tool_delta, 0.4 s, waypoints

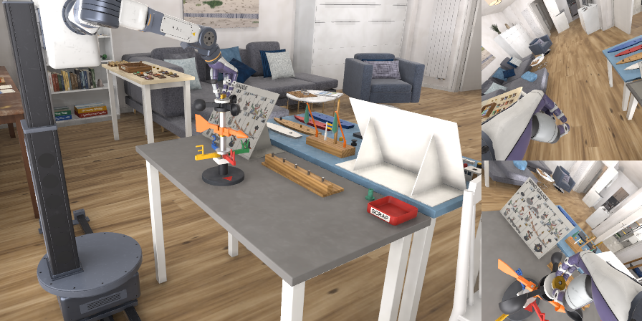R -64 281 1382, 0 100 -1, 65 1 76, 21, tips 15 29 124, 24 66 125, 6 65 125, -10 42 56, -22 42 51. L -536 86 2115, 11 99 -9, -62 0 -78, 0, tips 15 -38 125, 16 -56 126, 6 -44 74, -10 -40 66, -22 -39 59. Base. Camera 598, 0 36 93, 100 0 0

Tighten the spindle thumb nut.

R500500501500501566485t502514496i499492498m500493497r500501499l501499501 L500500500500500500501t499500500i500500500m500500500r500500499l500500500 B500500500
